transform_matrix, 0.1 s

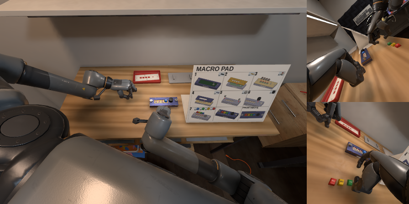R 373 95 38, 1 0 -100, 100 8 1, 15, tips 17 25 108, 26 68 109, 6 44 75, -13 40 67. L 449 287 58, 19 -36 -91, -43 81 -41, 0, tips 34 -48 86, 23 -37 119, 6 -44 75, -13 -40 67. Head 22 56. Camera 116 27 597, 52 21 -83, 37 -93 0
right matrix: -0.079 0.997 0.005 0.373 0.997 0.079 0.004 0.095 0.004 0.006 -1.000 0.038; gripper: 0.015; thumb: 0.017 0.025 0.108; index: 0.026 0.068 0.109; middle: 0.006 0.044 0.075; ring: -0.013 0.040 0.067
left matrix: -0.882 -0.432 0.189 0.449 -0.472 0.805 -0.359 0.287 0.002 -0.405 -0.914 0.058; gripper: 0.000; thumb: 0.034 -0.048 0.086; index: 0.023 -0.037 0.119; middle: 0.006 -0.044 0.075; ring: -0.013 -0.040 0.067
head: 0.382 0.978

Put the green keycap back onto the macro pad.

right matrix: -0.079 0.997 -0.002 0.359 0.997 0.079 0.001 0.091 0.001 -0.002 -1.000 0.022; gripper: 0.014; thumb: 0.018 0.025 0.108; ring: -0.013 0.040 0.066
left matrix: -0.882 -0.432 0.190 0.450 -0.472 0.805 -0.358 0.287 0.002 -0.405 -0.914 0.058; thumb: 0.026 -0.046 0.082; index: 0.024 -0.047 0.124
